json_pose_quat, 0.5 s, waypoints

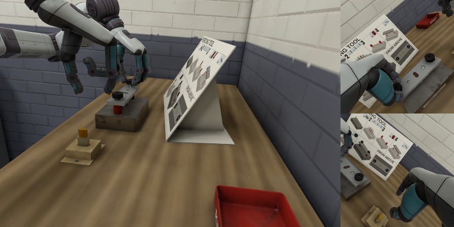R 584 261 170, 0 0 -100, 81 59 0, 24, tips 22 27 153, 23 88 155, 9 54 93. L 470 547 117, 0 1 -100, -99 -12 0, 24, tips 21 -34 154, 30 -78 155, 6 -79 154. Base. Camera 950 -107 308, -41 84 -36, 89 46 7
{"right": {"position": [0.584, 0.261, 0.170], "rotation": [0.000, -0.455, -0.890, -0.001], "gripper": 0.024, "thumb": [0.022, 0.027, 0.153], "index": [0.023, 0.088, 0.155], "middle": [0.009, 0.054, 0.093]}, "left": {"position": [0.470, 0.547, 0.117], "rotation": [0.002, -0.750, 0.662, 0.003], "gripper": 0.024, "thumb": [0.021, -0.034, 0.154], "index": [0.030, -0.078, 0.155], "middle": [0.006, -0.079, 0.154]}, "base": [0.000, 0.000, 0.000]}

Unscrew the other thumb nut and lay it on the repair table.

{"right": {"index": [0.022, 0.089, 0.155], "middle": [0.008, 0.054, 0.093]}, "left": {"position": [0.470, 0.547, 0.122], "rotation": [0.002, -0.780, 0.625, 0.003], "gripper": 0.007, "thumb": [0.022, -0.049, 0.150], "index": [0.030, -0.067, 0.152], "middle": [0.006, -0.073, 0.153]}}
